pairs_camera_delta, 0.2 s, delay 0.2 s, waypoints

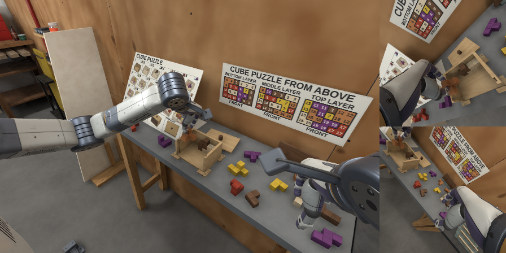R 204 146 350, 0 81 59, 35 -55 76, 33, tips 14 14 125, 15 79 125, 6 44 74, -10 40 65, -21 40 59. L -4 6 677, -18 71 68, -59 47 -66, 8, tips 16 -30 124, 16 -60 126, 7 -45 65, -10 -42 58, -21 -40 53. Camera 516, 0 -81 -59

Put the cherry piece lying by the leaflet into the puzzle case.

R: position x=+0 y=+0 z=+0 rotation rx=-0.1 ry=+0.0 rz=+0.1 grip=-1 thumb thumb_x=+0 thumb_y=+0 thumb_z=+0 index index_x=+0 index_y=+0 index_z=+0 middle middle_x=+0 middle_y=+0 middle_z=+0 ring ring_x=+1 ring_y=+0 ring_z=-1 little little_x=+0 little_y=+0 little_z=+0 | L: position x=-1 y=+15 z=+11 rotation rx=+0.2 ry=+0.1 rz=+0.5 grip=-8 thumb thumb_x=+0 thumb_y=-6 thumb_z=-2 index index_x=+1 index_y=+6 index_z=-2 middle middle_x=+0 middle_y=+0 middle_z=+0 ring ring_x=+0 ring_y=+1 ring_z=+0 little little_x=+0 little_y=+0 little_z=+1
